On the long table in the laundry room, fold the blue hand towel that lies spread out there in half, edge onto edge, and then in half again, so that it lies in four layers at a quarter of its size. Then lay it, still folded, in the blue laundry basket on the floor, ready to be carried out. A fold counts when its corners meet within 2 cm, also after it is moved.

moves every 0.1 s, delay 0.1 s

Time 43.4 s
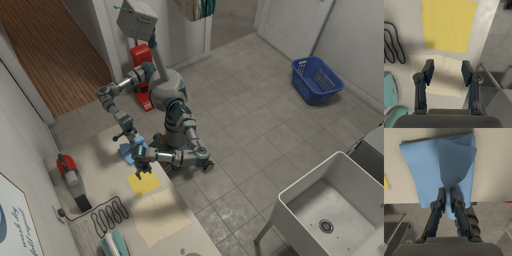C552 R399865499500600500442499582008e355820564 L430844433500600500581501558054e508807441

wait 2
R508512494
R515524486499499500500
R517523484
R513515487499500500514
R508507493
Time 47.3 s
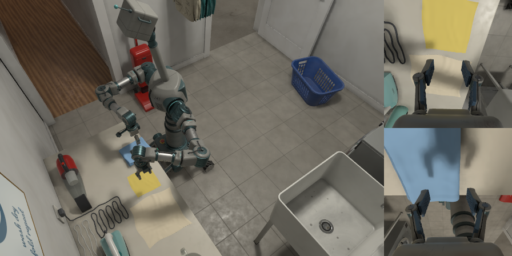C552 R403865507500600501441499580071e352821568 L430844433500600500581501558054e508807441

R490524488
R492524490
R495521494
R498515498
R500507500
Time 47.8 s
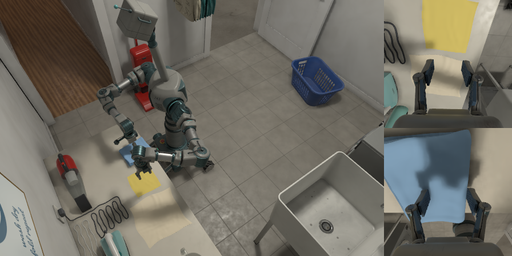C552 R398878501501600500441500580071e353827567 L430844433500600500581501558054e508807441

R500503501500500500497
R500501501500500501508
R500501500500500501492
R501501499
R503501497501501500490
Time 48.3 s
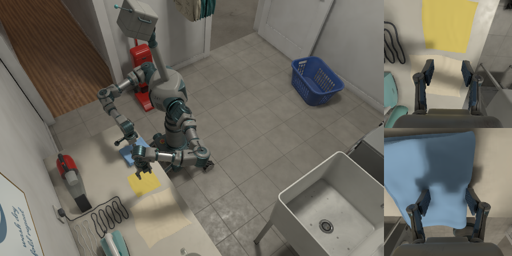C552 R399880500501600499440501580066e353828567 L430844433500600499581501558054e508807441

R504502496501501501490
R503502496501500501490
R503502497501500501490
R503502497501500501490
R503502497501500501490
